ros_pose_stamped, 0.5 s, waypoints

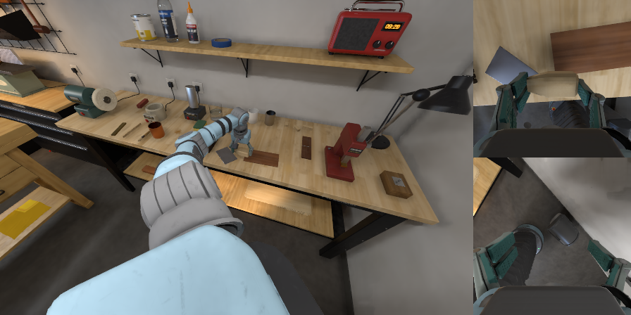R 520 -387 1127, 0 0 -100, 0 -100 0, 120. L 349 590 995, 13 11 -99, 66 -75 1, 82. Camera 55 73 1570, 31 62 -72, 89 -45 0
right_pose: {position: {x: 0.5204, y: -0.3865, z: 1.1270}, orientation: {x: -1.000, y: 0.000, z: 0.000, w: 0.000}}
right_gripper: {position: 0.1199}
left_pose: {position: {x: 0.3487, y: 0.5900, z: 0.9953}, orientation: {x: -0.932, y: -0.353, z: -0.082, w: 0.026}}
left_gripper: {position: 0.0821}

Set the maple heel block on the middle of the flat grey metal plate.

right_pose: {position: {x: 0.5212, y: -0.3873, z: 1.1264}, orientation: {x: -1.000, y: 0.000, z: 0.000, w: 0.000}}
left_pose: {position: {x: 0.2916, y: 0.6638, z: 0.9683}, orientation: {x: -0.931, y: -0.354, z: -0.081, w: 0.031}}
left_gripper: {position: 0.0703}
